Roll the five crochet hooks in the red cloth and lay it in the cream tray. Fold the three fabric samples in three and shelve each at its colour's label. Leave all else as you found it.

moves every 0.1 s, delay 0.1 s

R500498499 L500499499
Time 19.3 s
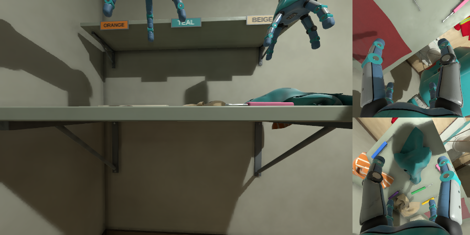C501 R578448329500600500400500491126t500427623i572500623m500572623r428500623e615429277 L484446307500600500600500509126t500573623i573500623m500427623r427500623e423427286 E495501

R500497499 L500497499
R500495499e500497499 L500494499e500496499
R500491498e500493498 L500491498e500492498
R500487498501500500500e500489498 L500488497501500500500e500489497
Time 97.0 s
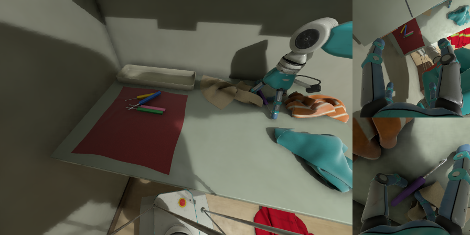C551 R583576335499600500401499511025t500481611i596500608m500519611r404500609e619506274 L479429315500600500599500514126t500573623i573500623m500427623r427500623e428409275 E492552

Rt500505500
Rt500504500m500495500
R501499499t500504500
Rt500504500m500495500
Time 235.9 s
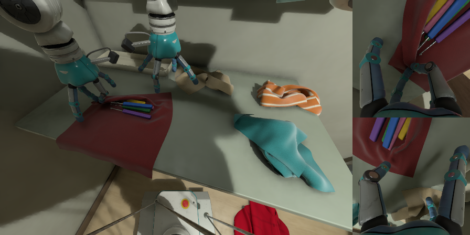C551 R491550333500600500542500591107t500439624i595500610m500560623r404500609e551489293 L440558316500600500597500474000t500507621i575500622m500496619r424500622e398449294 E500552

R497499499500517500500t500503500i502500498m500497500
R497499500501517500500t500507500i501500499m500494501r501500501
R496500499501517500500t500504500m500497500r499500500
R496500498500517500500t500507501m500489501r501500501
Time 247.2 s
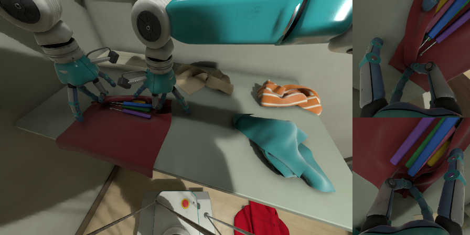C551 R487564317493600502530500595000t500492618i589500615m500503614r412500615e557499290 L440558316500600500597500474000t500507621i575500622m500496619r424500622e398449294 E500552

Rt500521487r506500503
R500498498t500522485i496500503m500475480r506500503
Ri495500503r505500503
Rt500521486i496500502m500476482r506500503
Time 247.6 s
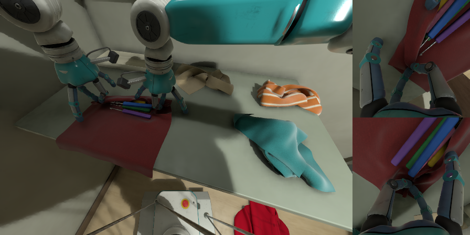C551 R487564316493600502530500595000t500493621i584500618m500504617r419500619e557499290 L440558316500600500597500474000t500507621i575500622m500496619r424500622e398449294 E500552

Rt500518488i499500500m500480486
Rt500516489i499500501m500482487r504500502
Rt500515490i497500502m500483488r504500502
Rt500523482i497500501m500473476r503500501
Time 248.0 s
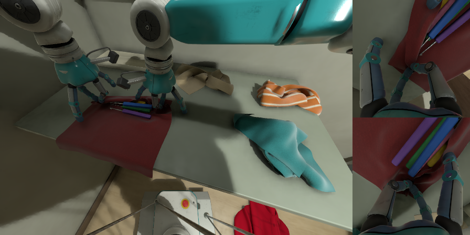C551 R487564316493600502530500595000t500493622i582500619m500503619r421500620e557499290 L440558316500600500597500474000t500507621i575500622m500496619r424500622e398449294 E500552

Rt500524481i501500499m500472474
Rt500524480i500500499m500472473
Ri497500502
Ri496500502
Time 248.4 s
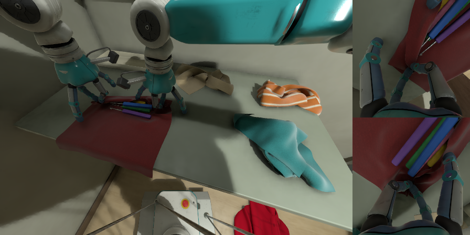C551 R487564316493600502530500595000t500494621i581500619m500503619r422500620e557499290 L440558316500600500597500474000t500507621i575500622m500496619r424500622e398449294 E500552

Ri495500502r503500502
Ri497500501
Ri496500502
R501498498i496500502
R502496497
R503494496
R503492496
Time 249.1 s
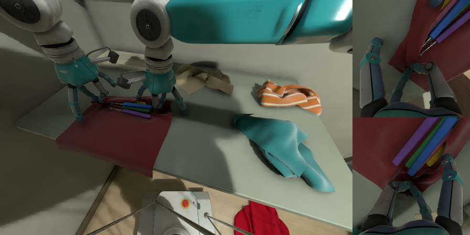C551 R487563316493600502530500595000t500494621i577500621m500503619r423500621e558499290 L440558316500600500597500474000t500507621i575500622m500496619r424500622e398449294 E500552

R503492497
R503492497
R502491496
R502492496
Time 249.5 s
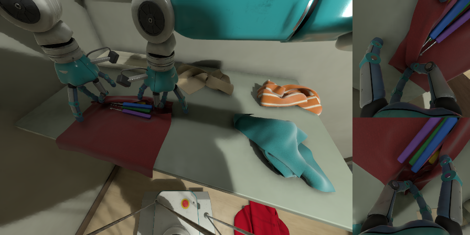C551 R488561314493600502530500595000t500494621i576500622m500503619r424500622e560499290 L440558316500600500597500474000t500507621i575500622m500496619r424500622e398449294 E500552

R502494496
R502495497
hold
hold
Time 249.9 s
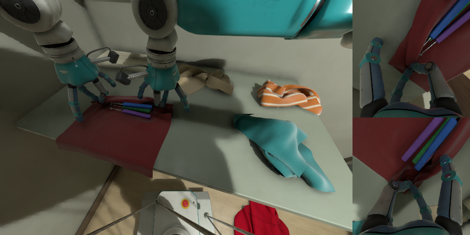C551 R489558313493600502530500595000t500494621i576500622m500503619r424500622e561498291 L440558316500600500597500474000t500507621i575500622m500496619r424500622e398449294 E500552

hold
R501497498500500501500 L500498500
R501496497 L500497500
R502495496501500502500 L500496500
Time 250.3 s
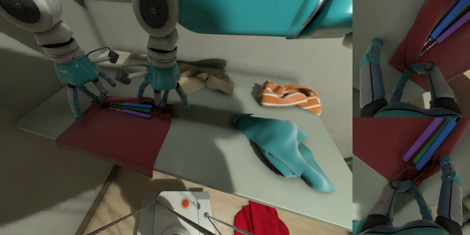C551 R489558313492600502530501595000t500494621i576500622m500503619r424500622e562498291 L440558316500600500597500474000t500507621i575500622m500496619r424500622e398449294 E500552

R503493494501500503500 L500495501
R504493493501500503500 L500494501
R503493492501500503500 L500495501
R502493493 L500495500
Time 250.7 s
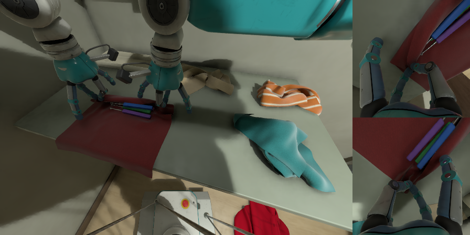C551 R490556311489599503530500595000t500494621i576500622m500503619r424500622e566499291 L440556316500600500597500474000t500507621i575500622m500496619r424500622e397448294 E500552

R502494492500500502500 L500495499
R502495492500500502500
R502496491501500502500 L499497499
R501497491501500502500
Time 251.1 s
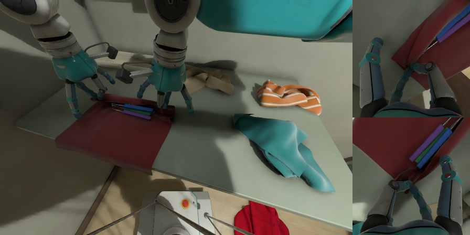C551 R491554308486599504530501595000t500494621i576500622m500503619r424500622e569500290 L440555316500600500596500474000t500507621i575500622m500496619r424500622e397448293 E500552

R500498490e504500500 L500498498
R499498490500500501500 L500498496e503498501
R499498491 L499499495
R499499491 L499499494
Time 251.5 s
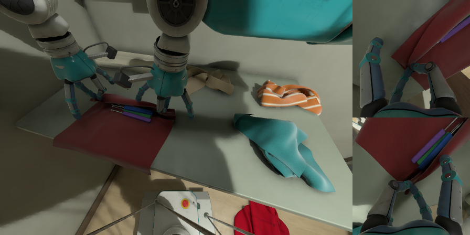C551 R491554303484599504530501596000t500494621i576500622m500503619r424500622e571501290 L439555316500600500597500474000t500507621i575500622m500496619r424500622e397447293 E500552

R499500491 L499499493
R498500490500500501500 L498499493
R498500490 L498499493
R499500493 L499499494
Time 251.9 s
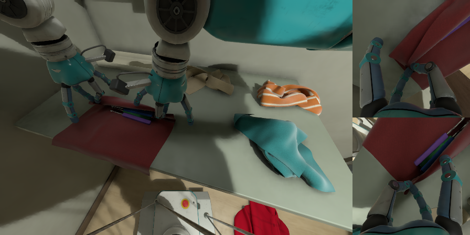C551 R490555300483598504530501596000t500494621i576500622m500503619r424500622e571502289 L439556313500600500597500474000t500507621i575500622m500496619r424500622e397447293 E500552

R499499495 L499499495
L499499497
hold
hold
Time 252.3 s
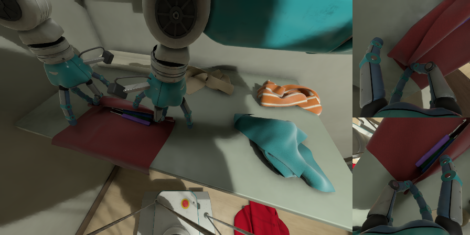C551 R490555298483598504530501596000t500494621i576500622m500503619r424500622e571503289 L438556312500600500597500474000t500507621i575500622m500496619r424500622e396446293 E500552

hold
hold
hold
hold
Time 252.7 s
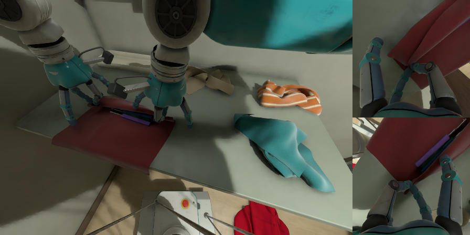C551 R490555298483598504530501596000t500494621i576500622m500503619r424500622e571503289 L438556312500600500597500474000t500507621i575500622m500496619r424500622e396447293 E500552

hold
hold
hold
hold
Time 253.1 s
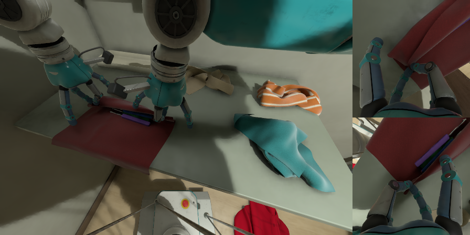C551 R490555298483598504530501596000t500494621i576500622m500503619r424500622e571503289 L438556312500600500597500474000t500507621i575500622m500496619r424500622e396447293 E500552

hold
hold
hold
hold
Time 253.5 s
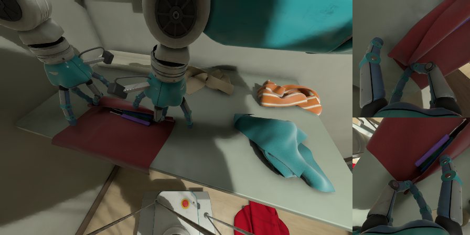C551 R490555298483598504530501596000t500494621i576500622m500503619r424500622e571503289 L438556312500600500597500474000t500507621i575500622m500496619r424500622e396447293 E500552

hold
R500499497501499500500 L500499498
R499499496501498500500 L499499496
R499499495500496499500 L498500495
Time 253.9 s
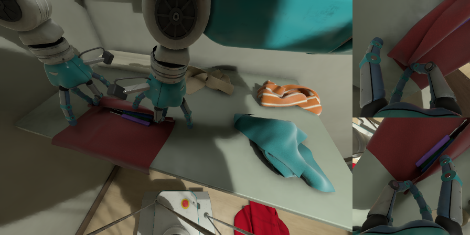C551 R490555298483598505529500596000t500494621i576500622m500503619r424500622e571503288 L438556311500600500596500474000t500507621i575500622m500496619r424500622e396447293 E500552

R499500493500494498500 L498500495
R499501493501493498500 L498501494
R498501493501493498500 L499501494e495504498
R498501493501494498500 L499501494e492507497
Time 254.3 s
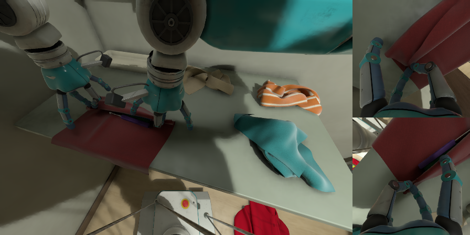C551 R490556295485599504520499598000t500494621i576500622m500503619r424500622e570502289 L438557309500600500596500474000t500507621i575500622m500496619r424500622e395447292 E500552

R499501493500494498500 L498501495e492507497
R499501494500494498500 L499501496
R499502495500494498500 L499503496
R499502495500493498500 L499503496
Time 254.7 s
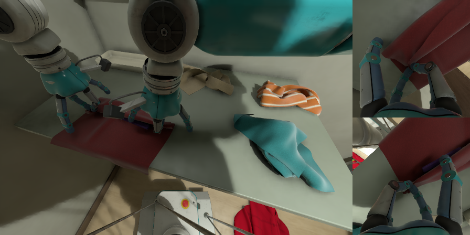C551 R489558293488599503511498599000t500494621i576500622m500503619r424500622e568502289 L437559307500600500596500474000t500507621i575500622m500496619r424500622e393450291 E500552

R498503495500493498500 L499503496
R498503495500494497500 L499503496
R499503495500494497500 L499503497
R500504495500494497500 L499503498
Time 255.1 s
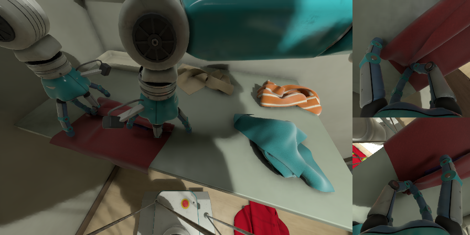C551 R488560291491600502501498600000t500494621i576500622m500503619r424500622e565502289 L437561306500600500596500474000t500507621i575500622m500496619r424500622e393451292 E500552

R500504495500494498500 L499503498
R499503496500495498500 L499502498
R499502497500497498500 L500502498
R500500499500498499500
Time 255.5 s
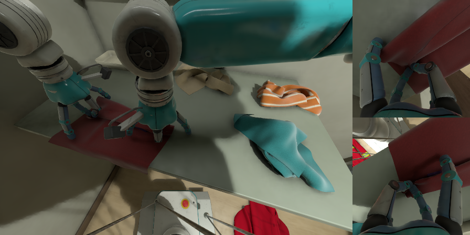C551 R488562290494600502493498600000t500494621i576500622m500503619r424500622e563502289 L436563305500600500597500474000t500507621i575500622m500496619r424500622e393453292 E500552

hold
hold
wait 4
L499497500
hold
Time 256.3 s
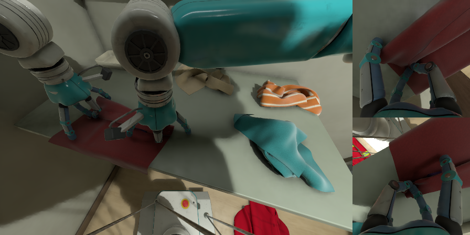C551 R488562290494600501492498600000t500494621i576500622m500503619r424500622e563502289 L437563305500600500597500474000t500507621i575500622m500496619r424500622e393453292 E500552

L500498499
hold
Rm500472474
R500498498t500519485i504500498m500477480r496500498 L499498500t500482487i504500498m500524480r496500498
R501498496t500507495i512500494m500492495r489500494 L497497500t500494496i513500493m500509494r488500494
R501497495t500490501i515500491m500512503r484500491 L496496501t500509502i520500488m500489503r485500491
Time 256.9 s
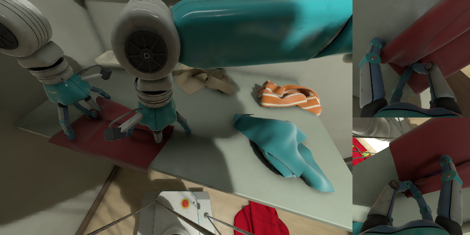C551 R488562289494600501492498600000t500494621i577500621m500503619r423500621e563502289 L436563305500600500596500474000t500508621i576500621m500496619r423500621e392453292 E500552

R501495496t500487502i514500491m500516505 L497495500t500511502i516500490m500485504r486500491
R500492496t500486502m500518505r490500492 L499493501t500512502i511500492m500482504
R499489498t500492502i506500495m500511503r493500494 L502490503t500506502m500489503r494500495
R499484499t500498500i503500497m500504500r494500495 L505486505t500502501m500496501r497500497
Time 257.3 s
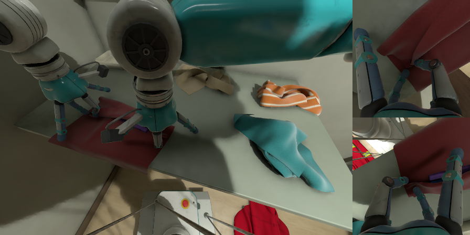C551 R488560288495600501492498600023t500481623i591500613m500517623r409500613e563502289 L435561306500600500597500474023t500519623i595500610m500483623r408500613e391452291 E500552

R499480499i503500497m500501500 L507483506m500499500r497500497
R502479500501499500500i505500495 L509482507r497500497
R504481501502497500500t500498500i505500495m500503500 L512483508t500502500m500498500r494500495
R508482502504494501500 L514484508
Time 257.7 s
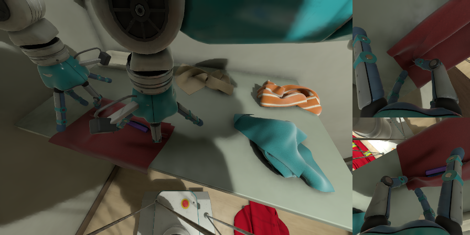C551 R489552288495600502491497600026t500481623i591500613m500520623r403500608e564499291 L439555309500600500597500474026t500520624i596500609m500480623r408500613e392448291 E500552

R511483503505491501500e513486508 L516484508
R514486504506489500500t500496500m500504500 L516486506t500504500m500496500r498500498
R515488504507488500500t500497500m500502500 L515488505t500502500m500498500
R516490504508488500500t500494500m500505500 L515490505t500506500m500494500
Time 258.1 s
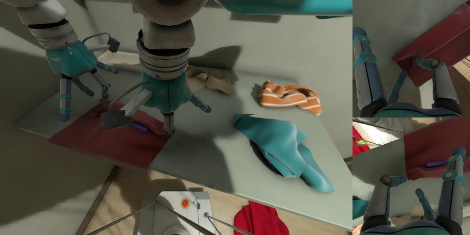C551 R494546290493599509477489597033t500477623i592500612m500523623r403500608e568493294 L445549313500600500597500474032t500523624i596500609m500477623r404500608e396445293 E500552

R516491505508488500500t500498500m500502500 L515491504t500501500m500498500
R516493506507489500500t500494500m500506500 L514492503t500506500m500493500e512496504
R515494506507489500500t500498500m500503500 L514493502t500501500m500498500
R513496505506490499500t500495500m500506500 L511494502t500506500m500494500
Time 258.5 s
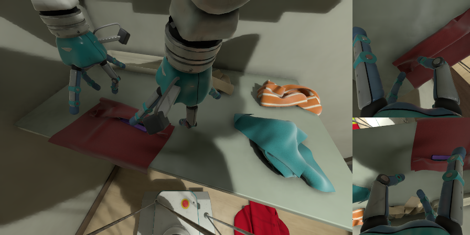C551 R501543293490598519460478589042t500472623i592500612m500527623r403500608e576489295 L452545315500600500596500474041t500527624i596500609m500473623r404500608e401443294 E500552

R510497504505493499500m500504500 L508496501
R505498502503496499500 L504497500
R502498500
L500498499
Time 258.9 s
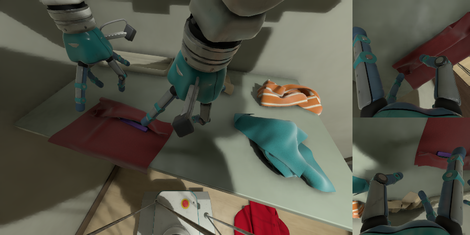C551 R504542295489596524452473584050t500469623i592500612m500532623r403500608e581486296 L455544315500600500597500474050t500532624i596500609m500469623r404500608e404443295 E500552

hold
hold
B494500500
B481500500
B467500500
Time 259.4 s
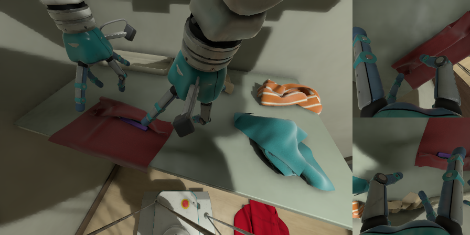C552 R504542294489597524452474584050t500468623i592500612m500532623r403500608e581486296 L455545315500600500597500474050t500532624i596500609m500468623r404500608e404443295 E500552

B455500500
B448500500
B445500500
B446500500
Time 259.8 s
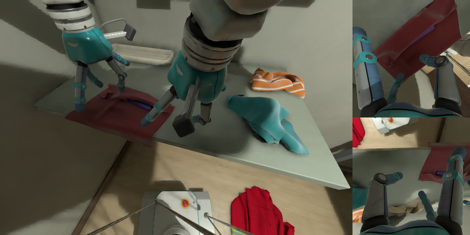C551 R504542295489596524452474584050t500468623i592500612m500532623r403500608e581486299 L454544315500600500597500474050t500532624i596500609m500468623r404500608e404443298 E500552

B452500500
B463500500
B477500500
hold
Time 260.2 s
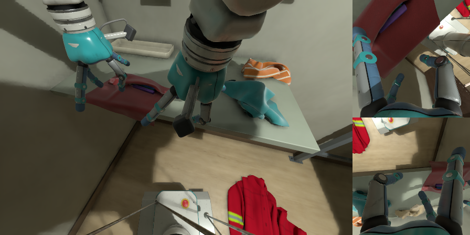C551 R504542295489596524452473584050t500468623i592500612m500532623r403500608e581487298 L454544315500600501597500474050t500532624i596500609m500468623r404500608e404443297 E500552

hold
hold
hold
hold
